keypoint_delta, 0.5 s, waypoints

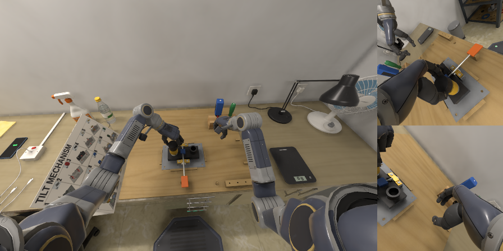R 162 573 427, 0 100 0, -35 -1 94, 37, tips 15 21 124, 24 73 125, 6 73 125, -10 41 66, -21 39 60. L -83 612 382, 1 100 0, -99 1 17, 38, tips 16 -20 124, 24 -73 125, 6 -74 125, -10 -41 56, -22 -42 51. Base. Head -4 50. Camera 758, 0 77 64, 100 0 0

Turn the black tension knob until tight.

R500500500502500496499500504t499501500i500500500m499500500r500500500l500500500 L499500501541499530457500468t500472492i498515496m501516495r500499499l500500500 B500500500
